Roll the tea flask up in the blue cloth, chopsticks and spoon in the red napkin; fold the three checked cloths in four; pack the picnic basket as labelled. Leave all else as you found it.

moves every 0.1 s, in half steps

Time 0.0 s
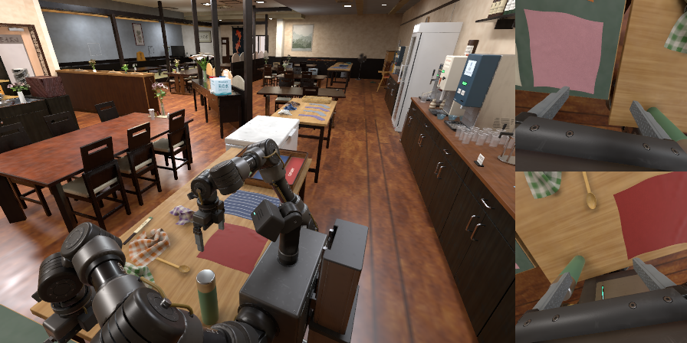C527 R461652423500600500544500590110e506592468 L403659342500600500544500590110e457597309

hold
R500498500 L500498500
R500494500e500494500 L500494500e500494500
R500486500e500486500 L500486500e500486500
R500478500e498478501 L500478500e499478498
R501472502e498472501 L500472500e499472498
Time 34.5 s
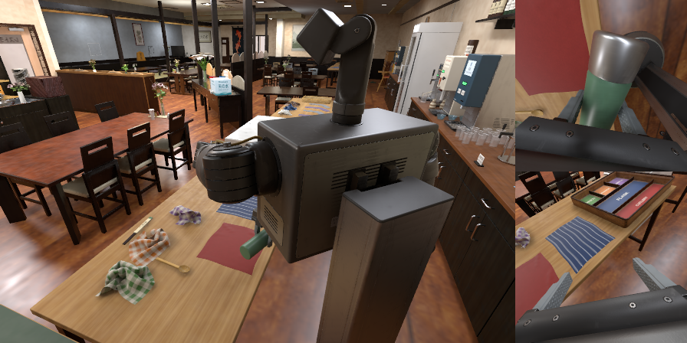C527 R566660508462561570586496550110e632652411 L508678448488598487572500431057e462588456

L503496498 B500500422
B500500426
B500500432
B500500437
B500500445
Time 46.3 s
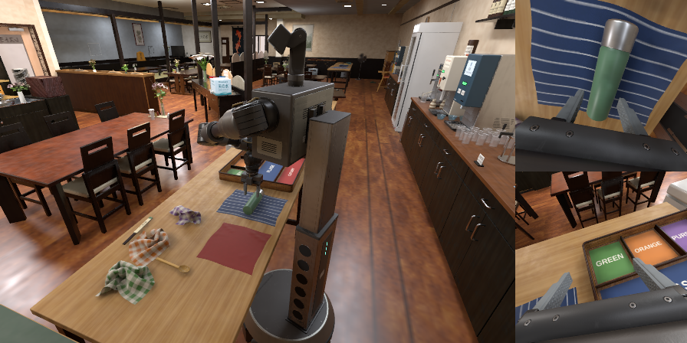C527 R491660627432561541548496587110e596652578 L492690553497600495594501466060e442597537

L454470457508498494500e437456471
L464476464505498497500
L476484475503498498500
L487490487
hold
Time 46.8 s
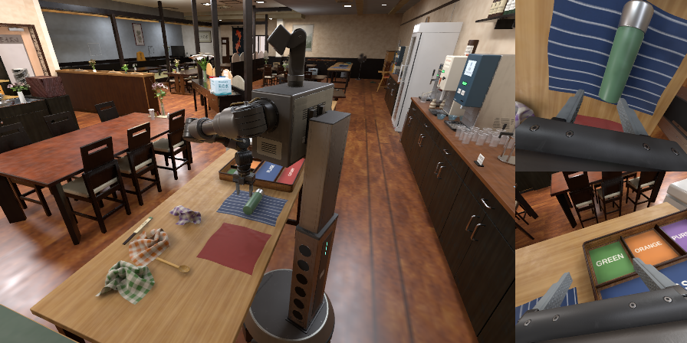C527 R491660627432561541548496587110e596652578 L484685545500600500595500468060e430590531

L500500500500500500500
hold
hold
B496500499
L501500497 B484500496
B469500493
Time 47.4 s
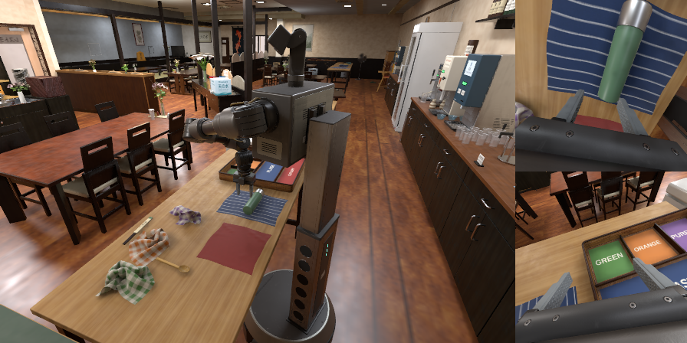C527 R493660627433561541549496587110e599652576 L485685544501600500594499467060e432590530

B456500491
L510496493 B449500490
B448500489
B454500489
B467500491
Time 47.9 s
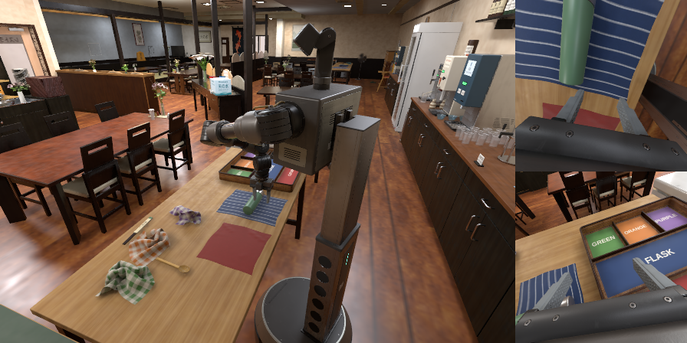C527 R517659612434561544552496585110e621652558 L506684531500600500593500464060e453590519

B483500496
hold
hold
hold
hold
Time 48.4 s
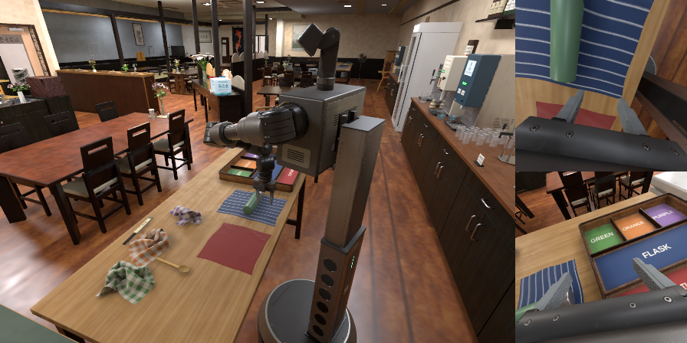C527 R521660610434561544553496585110e625652555 L510685528500600500593500463060e457590516

hold
R508496497505496497496
R508496497509490492491 L500500500
R512494497512484485500
R520490494515482483487 L502502499500500500503
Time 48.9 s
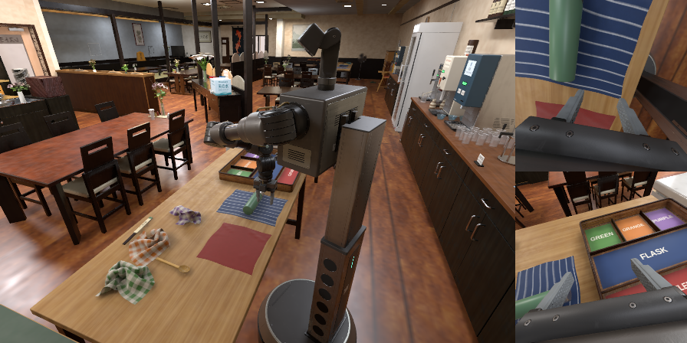C527 R524659609435562543547489587101e628651559 L511684528500600500593500463060e457590517

R523488491516478482500 L503502498
R523492487515476480495 L505502497500500500496
R521496488515476480500 L505504497
R517500486514476481496 L505506497500500500492
R515502483513474479500 L504504495
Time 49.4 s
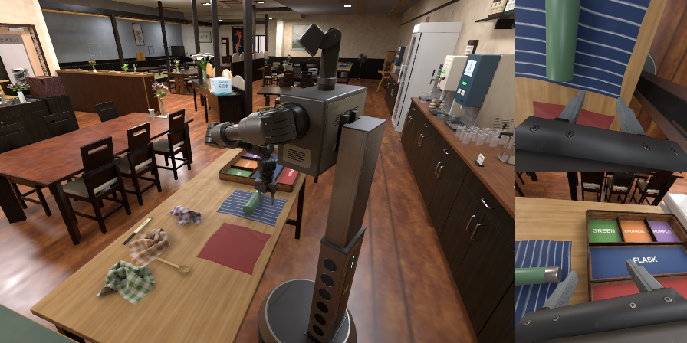C527 R529657607437566540528471592088e637641583 L512685527500600500593500463055e457591517

R515502483513474479496e499390680 L505504494
R517506486511476480500e479384664 L507506496
R516510484508478483500e459384642 L506506498
R516512484506480484495e441384630 L505504497500498500497
R514512485504482485500e428390607 L507504496500498500507
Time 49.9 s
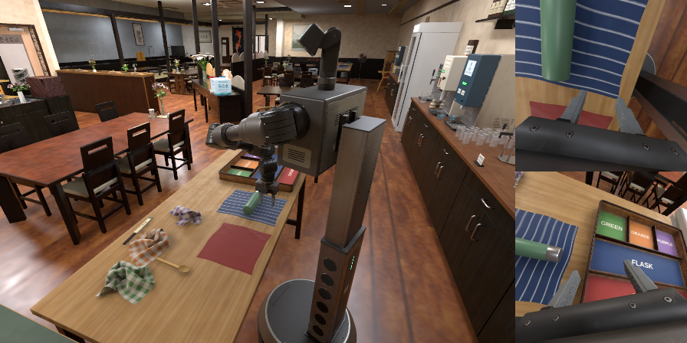C527 R532657602440573534501458591079e629615621 L513687526500600500593500463052e458593517

R513514487504484485500e415398589 L505504494500500500500
R513514487504482485496e402402574 L507504496
R513516484505480482500e386404560 L507506496
R512518482505478479495e374406547 L508506494500500500496
R512520482504476478500e375416529 L507506496
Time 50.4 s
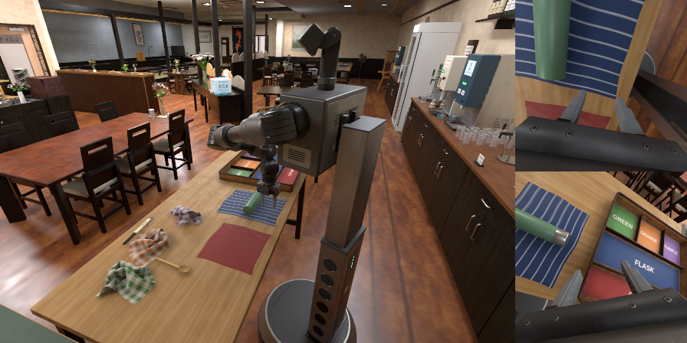C527 R535660598445578530483455587070e604591638 L515688525500600500593500463052e460594517

R513526479504472478496e385436513 L507508493
R511528478503472476500e399456504 L509508492
R510528476503474476496e411470493 L510506493500498500496
R509528474503474476500 L511506495
R507530471501472477495 L510508493
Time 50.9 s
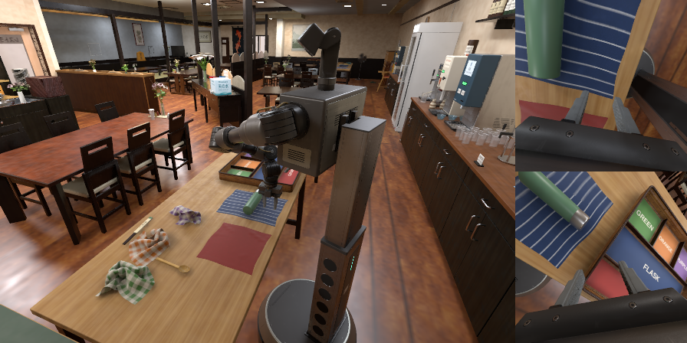C527 R538666592454586521455457578062e581581638 L517690524500600500593500464044e462597518

R506530469500472476500 L509506492
R506530467499474477496 L507506493500500500497
R504532466499474477500 L507506496500500500507
R504536463497474478495 L507506496
R501538463496474476500 L507504496
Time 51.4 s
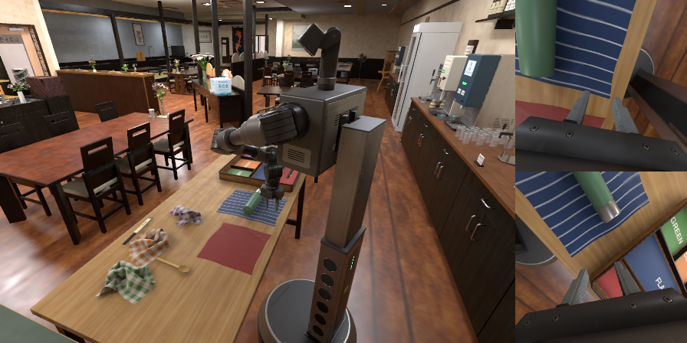C527 R540675583471595511428471563048e568584634 L519692522500600500593500464041e463599518

R500540461496476476496 L507504496
R497542461496476476500 L505504497
R496544462496474476496 L505504497500500500503
R494544463494474477500
R495542465494476477500 L504500499500500500495
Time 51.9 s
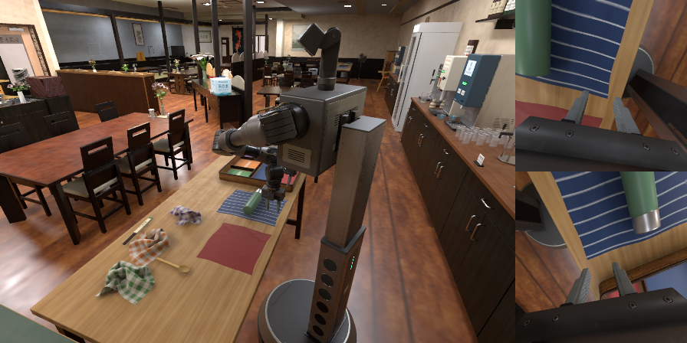C527 R539685574488599504413488547040e557590627 L521693521500600500593500464044e465600518

R499536470495480482500 L503500501
R499526477497486488500e470512477 L502502499
R500514486497494492500
R499504496
R500500500500500500500
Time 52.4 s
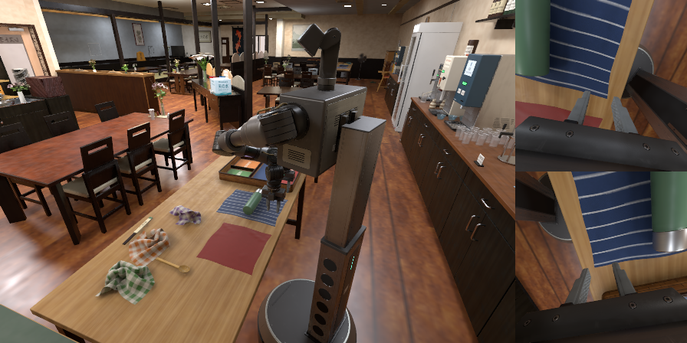C527 R539692568500600499407501536040e551593622 L521693521500600500593500464039e465601518

hold
hold
hold
hold
R500510500 L500508500
R502522499 L503520501
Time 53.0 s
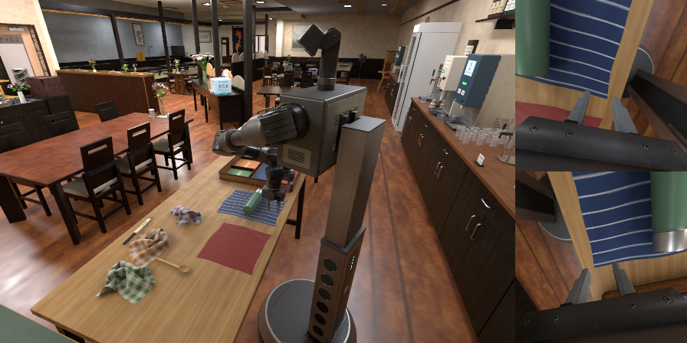C527 R539693568500600499407500535040e551593622 L521693521500600500593500464039e465601518

R504536499 L502534499
R504544499 L502542499
R503550498 L502548499
R501548497 L500546500
R501542497 L499540498e500536471
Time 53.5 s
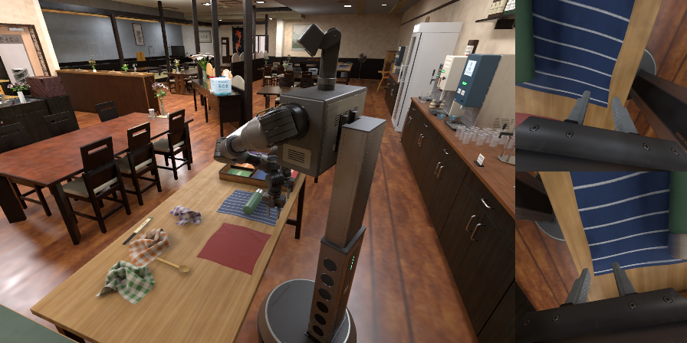C527 R540704568500600499407500536040e554602619 L522704521500600500593500464039e466608514

R502532499e513528491 L499532498e499534470
R500522500e515524494 L501520497e500524478
R500514500e517522496 L499512498e499510491
R500508500e511514498 L500508500
R500508500e505510497 L502508499
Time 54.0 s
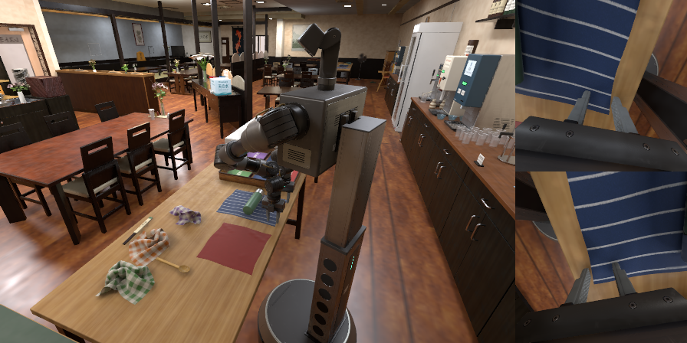C527 R540710568500600500406500535040e558607618 L521709521500600500593500464039e466614510

R500506500e501506497 L502506499
Re502504496 L499504498
R500506500 L499504498
hold
hold
R500508500
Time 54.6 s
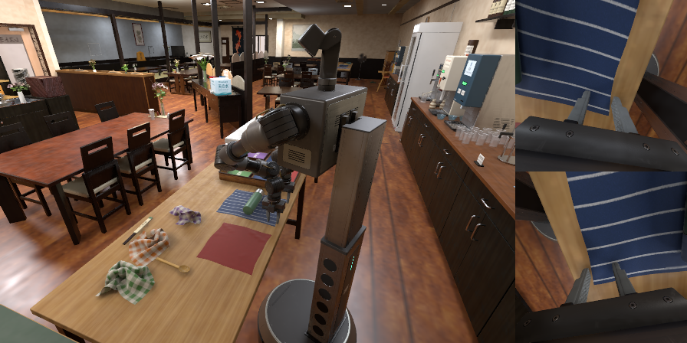C527 R540710568499600500406499535040e558607618 L521710520499600500593501464039e467614510

R498508501501500497495 L499506498499500498494
R497508502 L497506499499498498495
R497508502499500498493 L496504501499498498493
R497508502 L496504501
R498508501499500498494 L494504502500500500490
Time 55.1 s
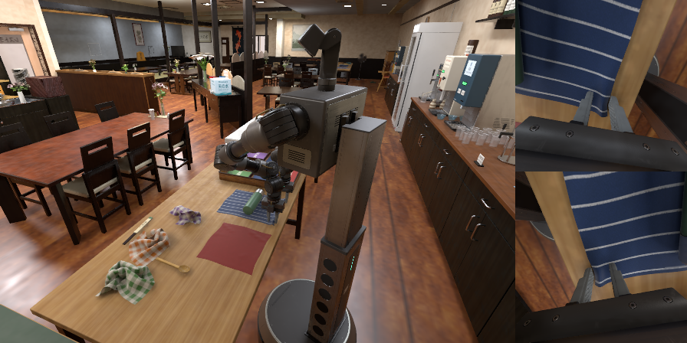C527 R538710568499600500407499535024e558607618 L521710521499600500594501465025e466614509

R497508502 L496504501
R498508501499500498495 L496504501499500498494
R497508502 L494504502
R497508502499500498495 L494504502499500498495
L492504503
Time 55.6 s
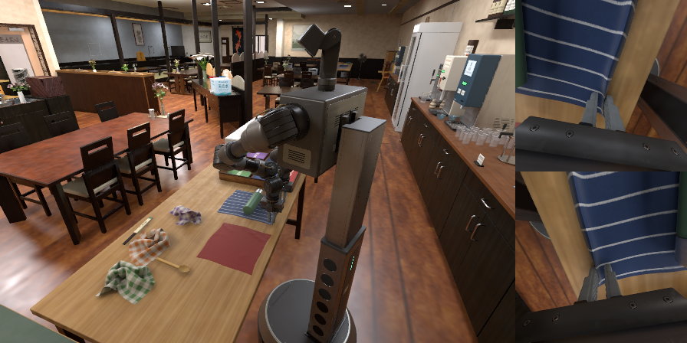C527 R537710569499600500406499535013e557607618 L520710521500600500594500465013e465614509

R497508502499500498496 L494504502500500500496
R495508503 L494504502
R497508502499500498497 L494504502500500500497
R495508503 L492504503
R495508503 L492504503500500500503
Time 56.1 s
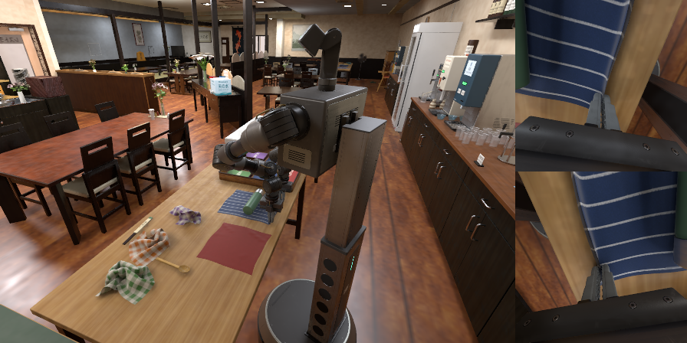C527 R537710569500600500406500535006e557607618 L519710521500600500593500464004e465613509

L492504503500500500497
R497508502500500500497
hold
L496504501500500500504
L496504501500500500495
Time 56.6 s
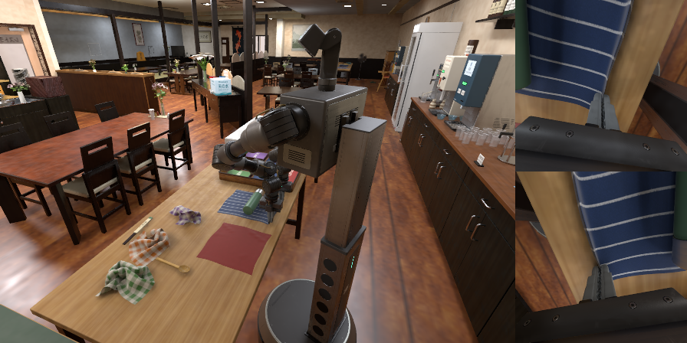C527 R536710569500600500406500535004e556607618 L518710522500600500593500464003e464613509

hold
hold
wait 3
R497498502 L497492502
R495484503 L493480504
R492468506 L490466507
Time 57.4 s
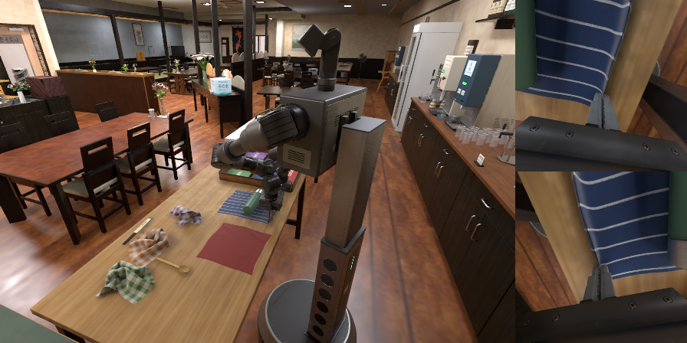C527 R536708569500600500406500535002e556606618 L518708522500600501593500464002e463612509

R489458505 L487458506
R486454505 L486454505
R486458505 L485456506
R485462506499500498500 L481462508499500498500e481462508
R481464508 L480464509e478462503
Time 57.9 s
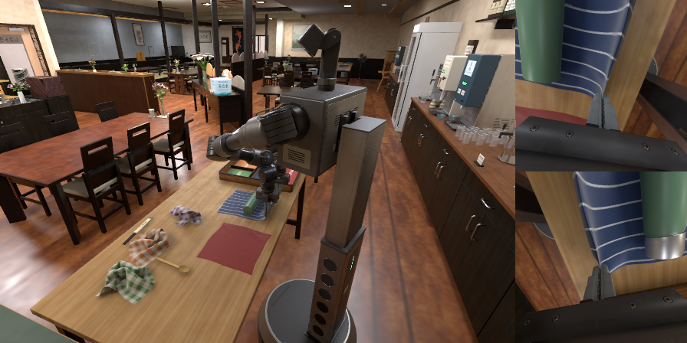C527 R532697571500600500406500535002e553598621 L513696524500600500593500464002e459604511

R475466510499500496500 L475466510498500497500
R472466509498500494500 L471468507498500497500
R470468509498500494500 L470470509498500494500
R471472510498500494500 L471472510498500494500
R469474514498500494500 L470476513498500494500
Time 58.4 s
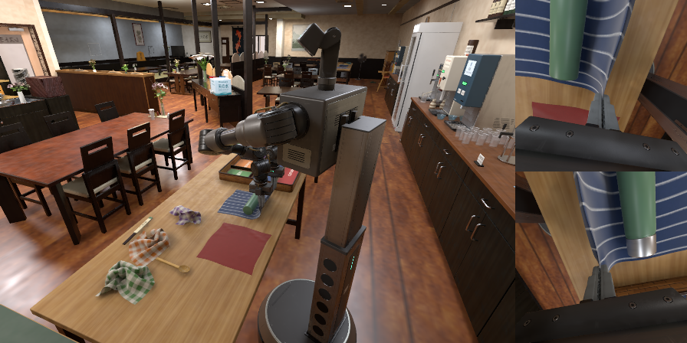C527 R525689573505600498407505535002e549591621 L506688526505600499593495464002e451596508

R467476515498500494500 L469478514497500495500
R466482514498500494500e478474493 L466480514496500493500
R465486512497500492500e477478491 L464482515497500492500
R465488512497500492500e479482490 L465488512497500492500
R465490512498500494500 L466492514498500494500
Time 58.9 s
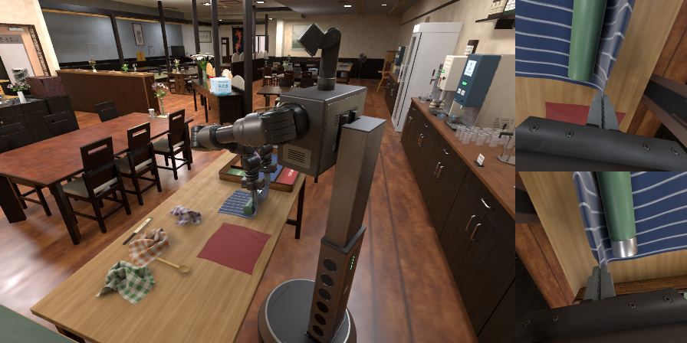C527 R516684577511599496407512535002e543585619 L497684530511599496593489465002e444590503

R466492514498500494500 L467494515498498494500
R467498512498500494500 L470498513497500492500
R470502513498500494500 L471502510497500492500
R472506512498500494500 L471504510498500494500
R467512512497500492500 L467510512497500492500
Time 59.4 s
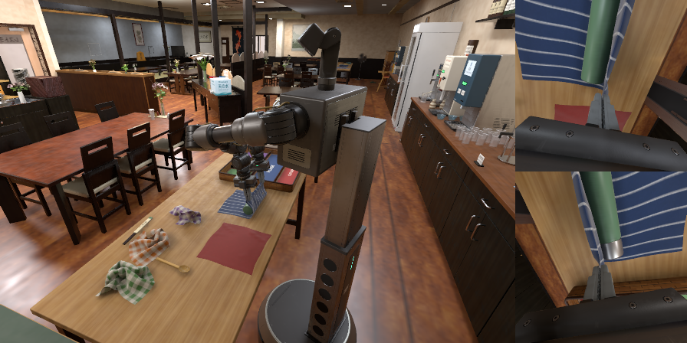C527 R508684580517598494408518535002e538584614 L489684533517598494592482465002e440588499

R464518515496500491500 L464516515496500491500
R461526517495500489500 L462526516495500489500
R462534516495500489500 L465532516497500488500e502510499
R470538513495500486500 L470536513495500486500
R477538509495500486500 L475534510495500486500
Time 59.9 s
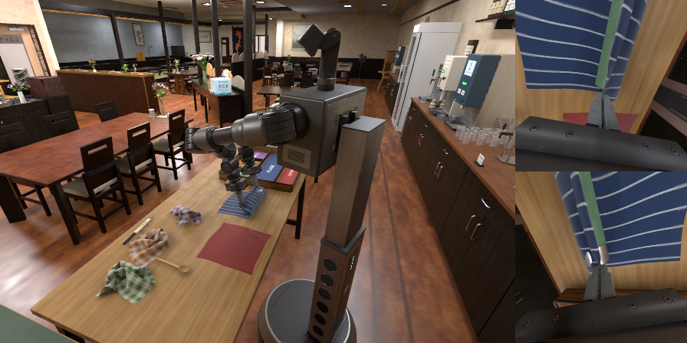C527 R499691583527596490410529534002e529589602 L481690536526596490590472466002e440590497

R483532507498500489500 L483530507496500491500
R489522502498500494500 L491522504497500492500
R494510502 L497512502
hold
L500500500
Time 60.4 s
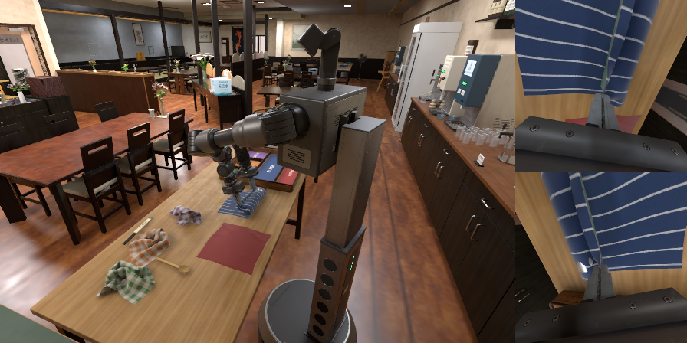C527 R496696584532594488412534533002e524594590 L478695537532594488588466466002e442593498

hold
hold
hold
R499500503500500500515 L498500501500500500514
R498502504500500500516 L496502501500500500516
R495502503 L494504502
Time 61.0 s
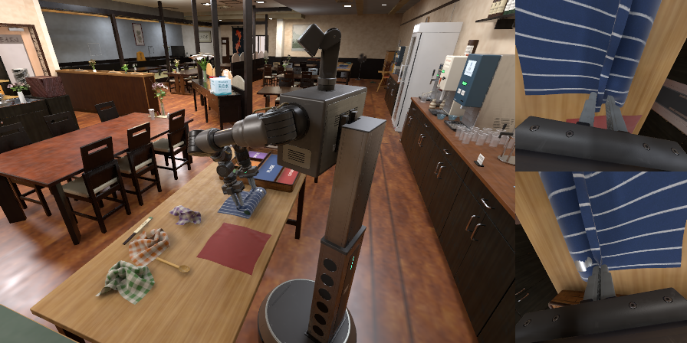C527 R496697584532594488412534533002e523594590 L478696537532594488588466467018e442593498

R492504503500500500525 L492504503500500500509
R491504501 L492504503
R489504502500500500517 L492506503500500500503
R491500504 L492502503
R491496504501500502503 L491498504501500504503
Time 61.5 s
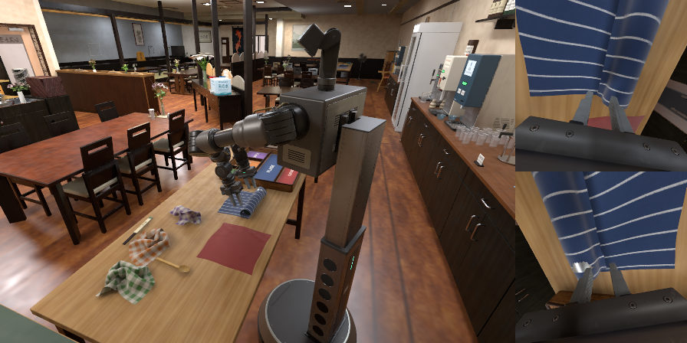C527 R494697585532594488412534533033e522596585 L476696538532594488588466467033e443594499

R491492504503500505500 L489492505502500506500
R491488504503500508500 L492488506503500508500
R495484503503500508500 L493482504504500509500
R496478501503500512500 L498474504505500511500
R497470495507500517500 L501468504506500515500
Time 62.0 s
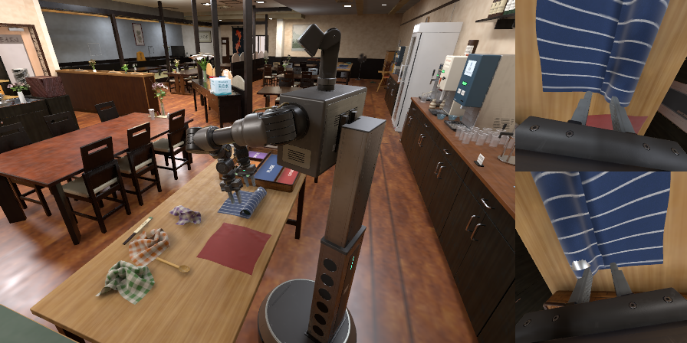C527 R492693586524597491410525534033e524591593 L474692539524597491590475466033e441590498

R498462494508500519500 L503464505508500519500
R501466494506500515500 L506468505506500515500
R502476496503500512500 L503476505505500511500
R502488496 L502488503
hold
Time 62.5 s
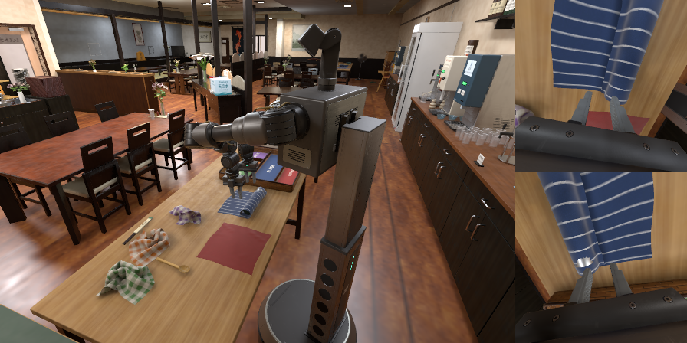C527 R492687585513599495407514535033e531586606 L475686541513599495593486465033e440586498

R497500499500500500500 L499500498500500500500
hold
hold
R504500499 L503500501
L503500498 B501500501
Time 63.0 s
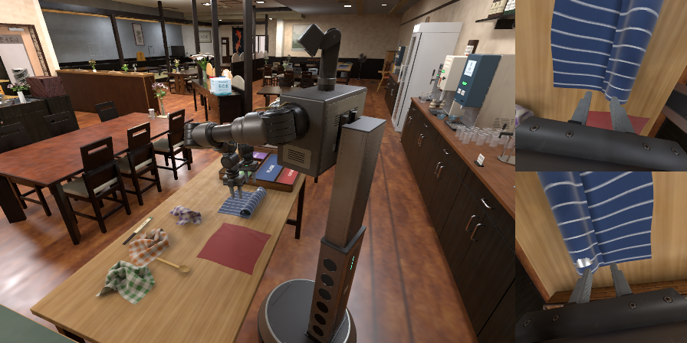C527 R492687585513599495407514535033e531586606 L475686540513599495593486465033e439586498

R505500497 L505500497 B503500501
R505500494 L505500494 B505500500
R510500493 L510502493 B506500500
R512500492 L510500490e501496502 B507500500
R515500487 L514500488 B508500501
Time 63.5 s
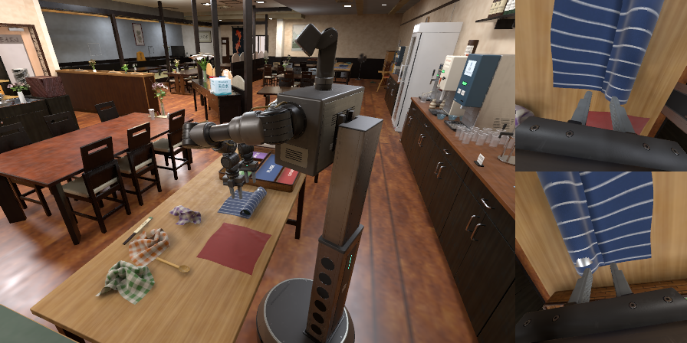C527 R492687585513599495407514535033e530586609 L474686540513599495593486465033e437586500

R516500484 L515498487 B510500501
R518500483 L519502485 B511500500
R518500483 L519500485 B512500500
R520502484 L519500482 B513500500
R524500481 L523500480 B514500501
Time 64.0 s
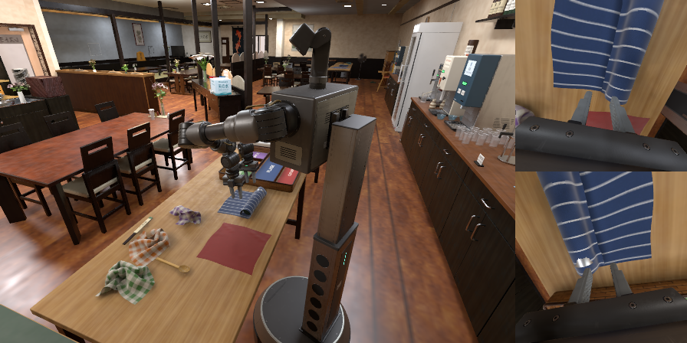C527 R492687585513599495407514535033e527587614 L474686541513599496593486465033e433586503

R523500480 L524500479 B515500501
R523500477 L524500479 B515500500
R525500476 L524500479 B516500500
R524500479 L524500479 B516500500
R527500479 L526500478 B517500500
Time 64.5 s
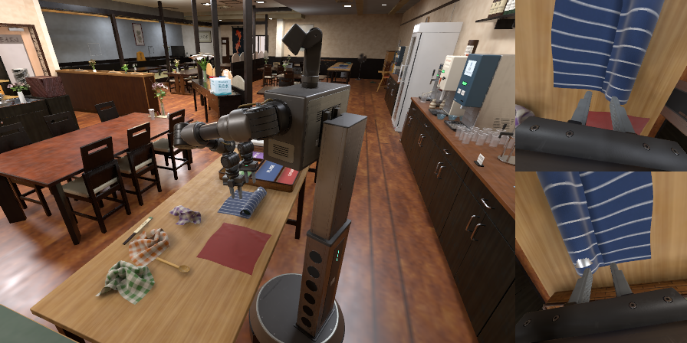C527 R492687585513599495407514535033e523588621 L474686541513599496593486465033e426589507

R527500479 L528500476 B517500500
R528500476 L528500476 B517500501
R525500476 L525500476e504502507 B517500501
R525500476e501502502 L525500476e504502507 B516500500
R526498478e501500502 L526498478 B516500500
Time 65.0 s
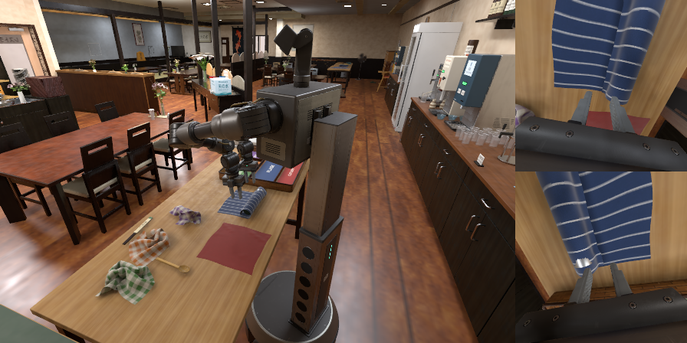C527 R491687585513599495407514535033e517590628 L474686540513599496593486465033e420590513

R524498479 L526498478 B515500500
R524500479 L523500480 B515500500
R523500480 L521500481 B514500500
R519500482 L519500482 B513500500
R519500485 L519500482 B512500500
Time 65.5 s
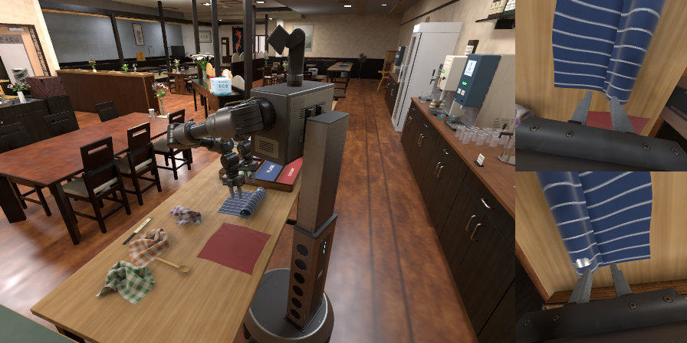C527 R491687585513599495407514535033e512591633 L474686541513599496593486465033e415592518

R519500485 L519500485 B511500500
R517500486 L517500486 B509500500
R514500488 L514500488 B508500500
R512500489 L512500489 B507500500
R509498492 L509500492 B506500500
